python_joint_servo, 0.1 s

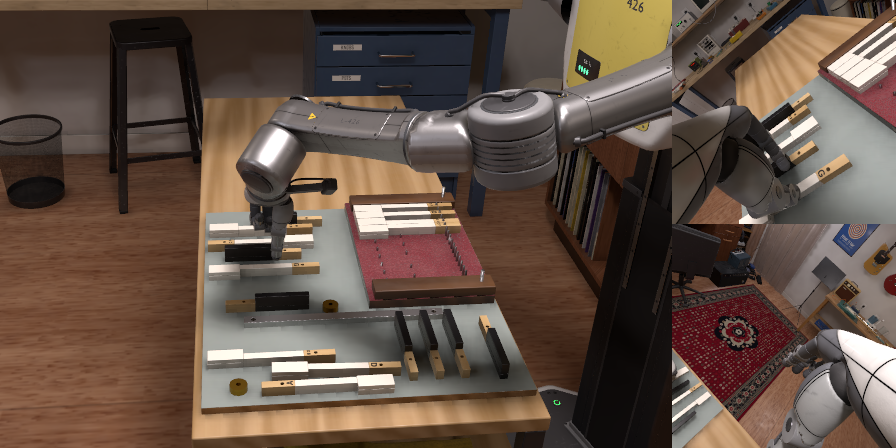R joints 77 74 -28 95 -102 101 -147, 595 -318 503, 0 0 -100, 100 0 0, 104, tips 9 -10 133, 25 112 135, 7 113 135, -11 113 131. L joints 79 23 -80 68 116 -54 -58, 666 -73 66, 1 0 -100, 26 97 0, 9, tips 16 -33 134, 16 -69 135, 7 -47 80, -11 -43 71. Torso joints 796. Camera 1038 1061 810, -33 -79 -51, -93 37 3
right.servo_j([1.350, 1.297, -0.495, 1.652, -1.774, 1.763, -2.559])
right.gripper.move(0.104)
right.move_thumb(0.009, -0.010, 0.133)
right.move_index(0.025, 0.112, 0.135)
right.move_middle(0.007, 0.113, 0.135)
right.move_ring(-0.011, 0.113, 0.131)
left.servo_j([1.373, 0.397, -1.402, 1.180, 2.020, -0.945, -1.011])
left.gripper.move(0.009)
left.move_thumb(0.016, -0.033, 0.134)
left.move_index(0.016, -0.069, 0.135)
left.move_middle(0.007, -0.047, 0.080)
left.move_ring(-0.011, -0.043, 0.071)
torso.move(0.796)

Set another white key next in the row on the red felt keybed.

right.servo_j([1.348, 1.297, -0.495, 1.652, -1.774, 1.761, -2.559])
left.servo_j([1.371, 0.399, -1.403, 1.188, 2.008, -0.938, -1.002])
left.gripper.move(0.008)
left.move_thumb(0.016, -0.034, 0.134)
left.move_middle(0.006, -0.047, 0.080)
